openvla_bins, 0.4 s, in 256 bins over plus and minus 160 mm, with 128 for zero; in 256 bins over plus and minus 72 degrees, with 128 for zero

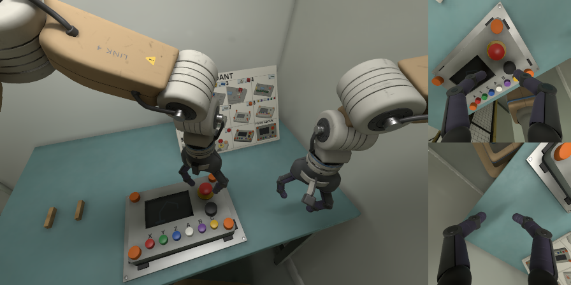R 210 146 467, 0 71 71, -83 -39 39, 48, tips 0 -33 146, 0 32 147. L -28 115 491, 0 69 72, 95 23 -22, 50, tips 0 34 146, 0 -32 146. Base. Camera 569, 0 -69 -72

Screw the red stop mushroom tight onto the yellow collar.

128 128 128 128 128 128 97 128 128 128 128 128 128 128 129 117 128 128 128 100 128 128 128 128 128 128 128 128 128
